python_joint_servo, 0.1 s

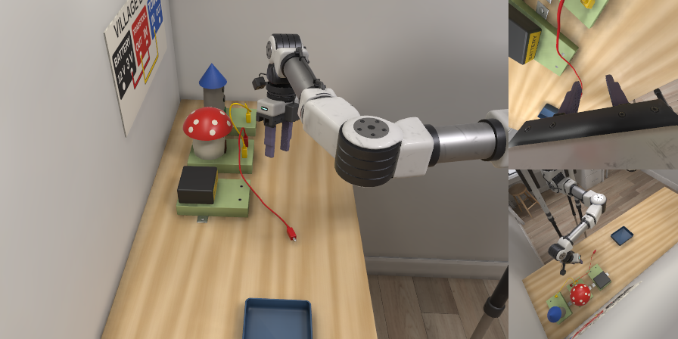R joints -26 90 89 94 -84 -105 -36, 746 -142 113, 1 25 -97, -53 -82 -22, 46. Torso joints 642. Base. Camera 654 736 763, 13 -77 -63, -99 -16 0
arm.servo_j([-0.449, 1.567, 1.549, 1.644, -1.465, -1.824, -0.625])
arm.gripper.move(0.046)
torso.move(0.642)
base.move(0.000, 0.000, 0.000)

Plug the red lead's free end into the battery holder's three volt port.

arm.servo_j([-0.449, 1.564, 1.576, 1.592, -1.516, -1.902, -0.473])
